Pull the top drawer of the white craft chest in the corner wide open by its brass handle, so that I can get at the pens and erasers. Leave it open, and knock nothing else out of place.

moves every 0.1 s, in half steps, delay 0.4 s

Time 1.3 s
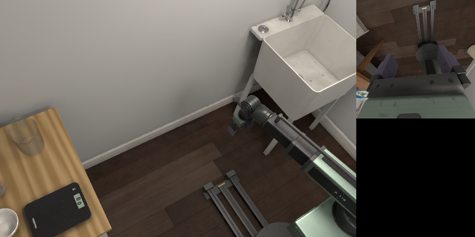C556 R602813446500600500586500550094e618764427

hold
B504500500
B514500500
B529500500
B542500500
B551500500
B557500500
B560500499
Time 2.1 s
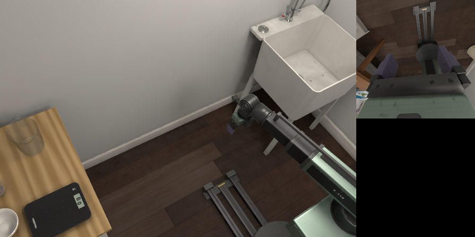C556 R600812449500600500586500550094e617764429

B558500499
B552500500
B544500500
B533500500
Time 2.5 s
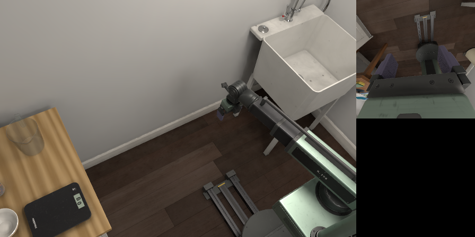C556 R587813472500600500586500550094e603764453

B520500500
hold
hold
hold
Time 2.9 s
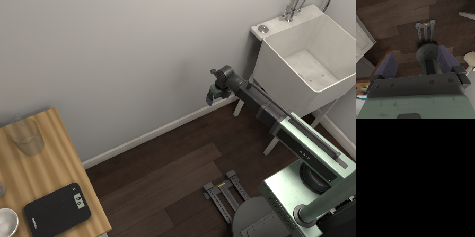C556 R577813488500600500586500550094e595764468

hold
hold
hold
R457500474493500510500
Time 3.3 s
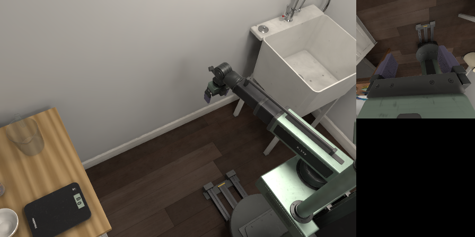C556 R576812491500600500586500550094e592764472

R415498447488500521500
R400496437487500522500
R402492438486500524500
R401490440484500526500
R402488441486500524500
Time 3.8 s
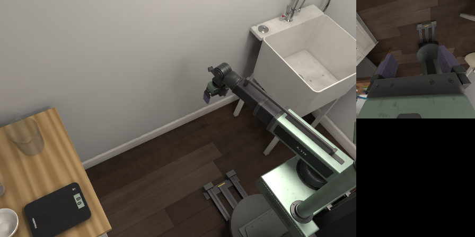C556 R572812489497600498586504550094e590764471

R401486440486500524500
R403482439486500527500
R403480439486500527500
R405478440486500524500
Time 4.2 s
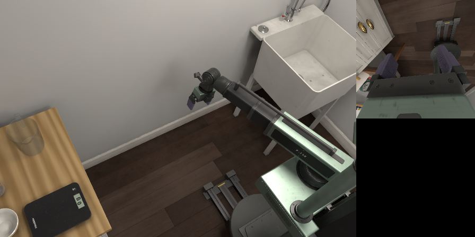C556 R550811475480597488584524549094e579764465

R404476442486500524500
R405474443484500526500
R408470443484500526500
R408468443484500526466
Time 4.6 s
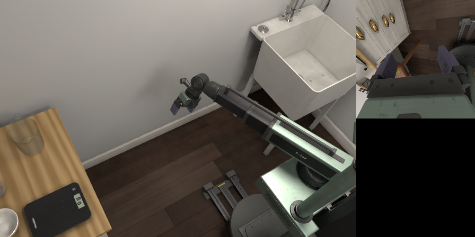C556 R526807461461589477577545545094e564764456

R410468444484500526500
R412466445486500524500
R413464446487500525500
R413460446486500527500
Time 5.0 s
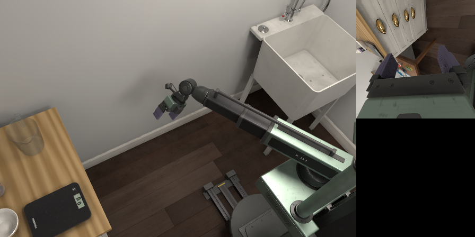C556 R505802448446578468567563539094e552764450

R416460448484500526500
R418460450484500526500
R420458451484500526500
R421456452484500526500
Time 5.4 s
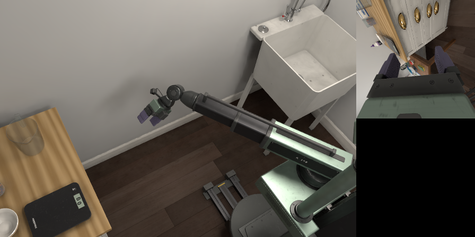C556 R488795438434565462556576533074e543764445

R424454451487500525500
R426454453487502525500
R427452454484500526500
R430450458484500526500
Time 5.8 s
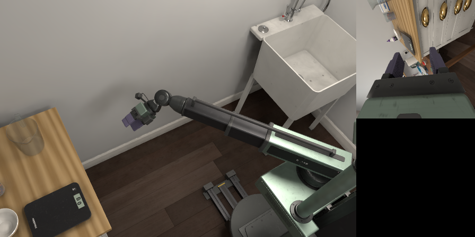C556 R468786425423545455539589522060e527764437

R431450459486500524500
R434452458486500524500
R436450460484500526500
R442454464486502524500
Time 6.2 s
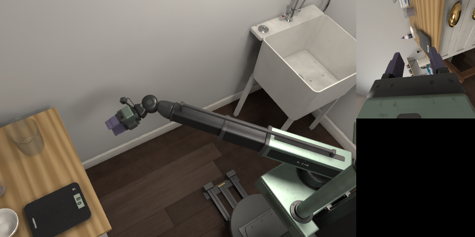C556 R454778416417528451524596514060e518764432

R463472476491502516500
R487488494
hold
hold
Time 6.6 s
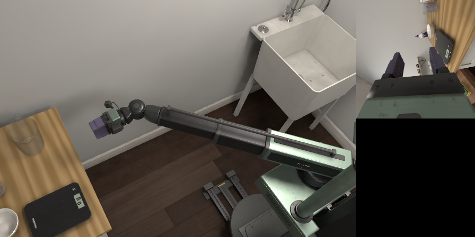C556 R439767408414508449507600504060e505764426

R500500500
R500504500e500506500
R500512500e500514500
R500520500e500522500
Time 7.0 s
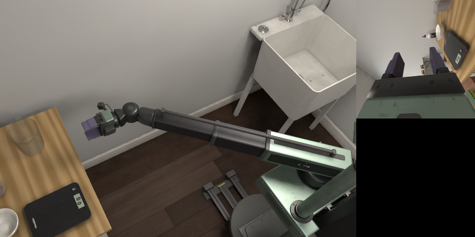C556 R434764405413500450500600500060e501764423

R500528500e500528500
R500534500e499536502
R500542500e499538502
R500548500e499542502
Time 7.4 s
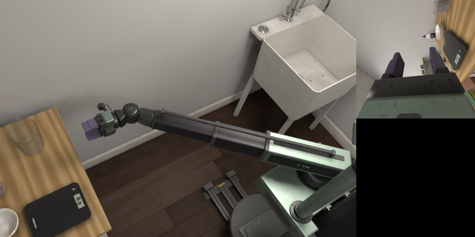C556 R434766405413500450500600500060e501766423

R500556500e499544502
R500556500e499542502
R500550500e499542502
R500548500e499542502
